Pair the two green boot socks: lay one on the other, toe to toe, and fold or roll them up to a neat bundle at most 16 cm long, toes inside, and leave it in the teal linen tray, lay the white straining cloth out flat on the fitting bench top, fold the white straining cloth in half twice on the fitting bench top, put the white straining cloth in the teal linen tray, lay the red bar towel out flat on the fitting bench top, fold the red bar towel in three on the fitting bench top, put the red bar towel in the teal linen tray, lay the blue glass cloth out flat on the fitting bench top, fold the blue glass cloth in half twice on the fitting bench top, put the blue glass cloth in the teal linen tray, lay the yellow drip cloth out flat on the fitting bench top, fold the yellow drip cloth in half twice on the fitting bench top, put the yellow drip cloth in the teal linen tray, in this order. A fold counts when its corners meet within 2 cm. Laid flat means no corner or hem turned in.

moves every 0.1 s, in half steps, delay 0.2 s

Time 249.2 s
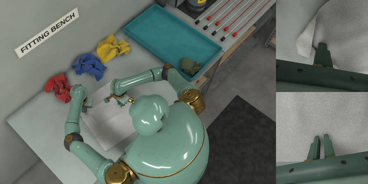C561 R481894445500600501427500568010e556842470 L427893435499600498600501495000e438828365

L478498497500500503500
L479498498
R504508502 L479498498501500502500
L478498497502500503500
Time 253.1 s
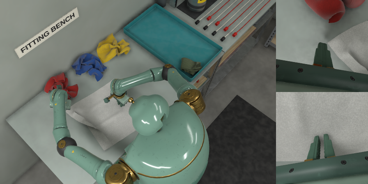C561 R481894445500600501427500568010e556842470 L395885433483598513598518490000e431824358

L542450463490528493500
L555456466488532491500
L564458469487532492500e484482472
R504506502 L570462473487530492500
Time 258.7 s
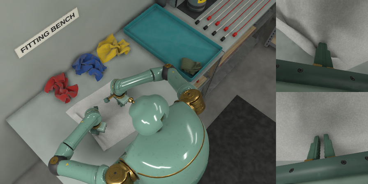C561 R481894445501600501427500568010e556842471 L448893399498600499597502475000e423828338

L507502472
L507500472
L505500474
R504506502 L505500474
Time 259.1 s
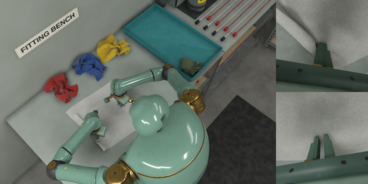C561 R481894445500600501427500568010e556842471 L448893393498600499597502475000e422828332

L505502474
R504508502 L505502474
L506500475
L506500475
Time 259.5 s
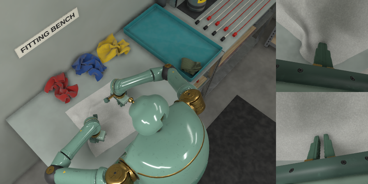C561 R481894445501600501427500568010e556842471 L448893387498600499597502475000e421828326

R504506502 L505500474
L505500474
R504508502 L507502472
L508502474
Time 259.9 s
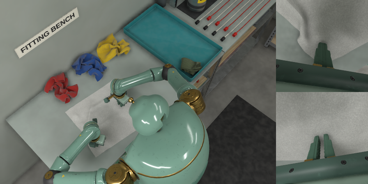C561 R481894445501600501427500568010e556842471 L448893381498600499597502475000e420827321

L508502474
L506502475
L506500475
R504506502 L506500475
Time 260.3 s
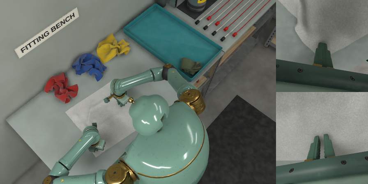C561 R481894445500600501427500568010e556842471 L448893375498600499597502475000e420827315

L506500475
L505502474
R504508502 L508502474
L508502477
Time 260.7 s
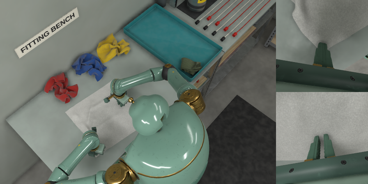C561 R481894445501600501427500568010e556842471 L448893369498600499597502475000e420826308

L507502480
L506502485
L508500491
L509500496
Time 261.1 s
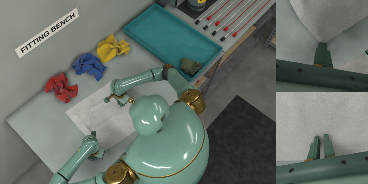C561 R481894445500600501427500568010e556842471 L448893363498600499597502475000e421826302

R504506502
hold
hold
R504508502
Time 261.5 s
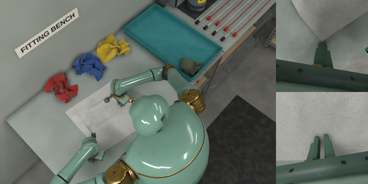C561 R481894445501600501427500568010e556842471 L448893361498600499597502475000e421825300

L508498504
L508486504497504500500
L506472505499508498500
R504506502 L502454509499512498500
L498438511497516500514
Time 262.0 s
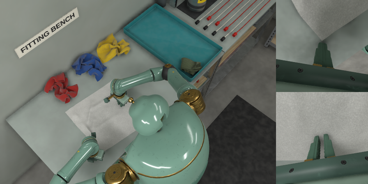C561 R481894445501600501427500568010e556842471 L448891361498600499596501473000e421825301

R504508502 L497428512497518500508
L495424514500520500500
L490426517500520500503
L485428524499522498519
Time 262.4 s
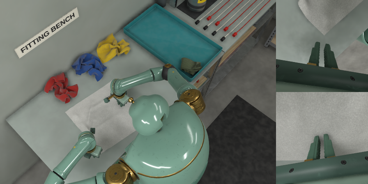C561 R481894445500600501427500568010e556842471 L446877363498600499592501461006e419818302

L481428532499522498500
L477430540498522501509
R504506502 L470432547498520501500
L469436551499520498508
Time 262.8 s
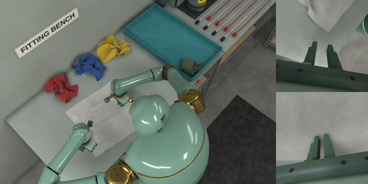C561 R481894445501600501427500568010e556842471 L441861367498600500584502446034e418809304

R504508502 L469442548500520500500
L471448544500518500504
L479460538500514500500
R504506502 L487474532500508500500
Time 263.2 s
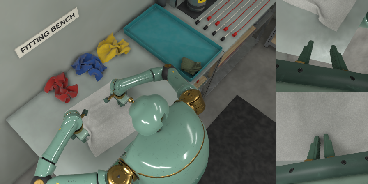C561 R481894445501600501427500568010e556842471 L433848377498600499575501434046e417801311

L496488521501504502500
L503496510
R504508502
hold
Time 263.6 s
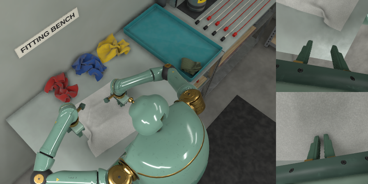C561 R481894445501600501427500568010e556842471 L429844382497600499571501430046e417798316

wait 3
R504506502 L506500508
hold
L506498505
R504508502
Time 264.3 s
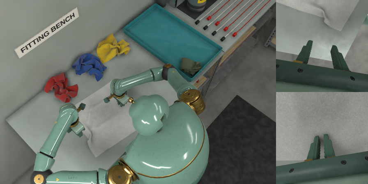C561 R481894445501600501427500568010e556842471 L429844382497600500571502430046e417798316

hold
L503504510502498499503
L498514521502492499500
L495524534502484499492
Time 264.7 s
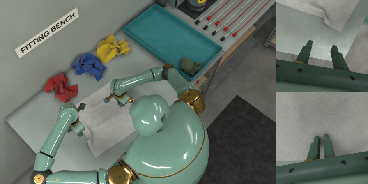C561 R481894445500600501427500568010e556842471 L429843382497600500571502430046e417798316

L494532545503478498500
R504506502 L491540554506472498496
L485550564506468498500e500560510
L482554566508466497496
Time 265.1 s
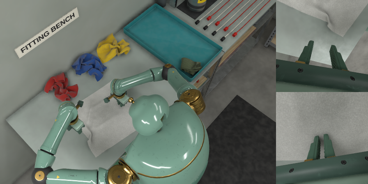C561 R481894445500600501427500568010e556842471 L427848388498600501578502438041e417801320

R504508502 L483556563508466497500
L483552558509464498495
L482548556507464500500
L483546553507466500496
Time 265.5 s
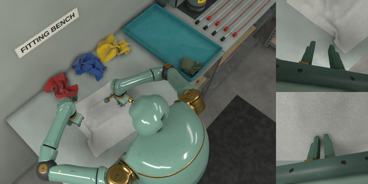C561 R481894445501600501427500568010e556842471 L423859400500600505591502459033e418809329

R504506502 L483546550509466498500
L485544546509464498496
L484544545507464500500
R504508502 L486546545507466500500
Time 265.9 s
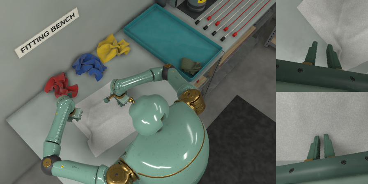C561 R481894445501600501427500568010e556842471 L418870411499600509599502483024e420816336

L487544542507466500500
L486542538507464502497
R504506502 L485540534507464502507
L490540533507466502500
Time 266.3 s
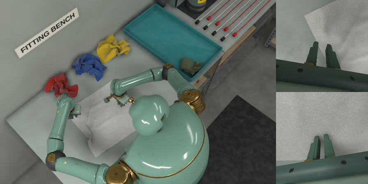C561 R481894445500600501427500568010e556842471 L414879420498599513600501509020e423821342

L494536532506470501500
R504508502 L498530527504474502500
L497520520504480502500
L498512511503488500503
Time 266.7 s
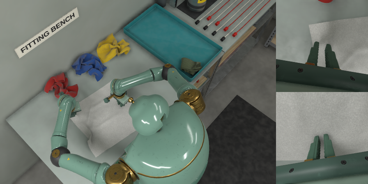C561 R481894445501600501427500568010e556842471 L411888427493598516594501534017e426825348

R504506502
L506500501500500500495
R504508502
hold
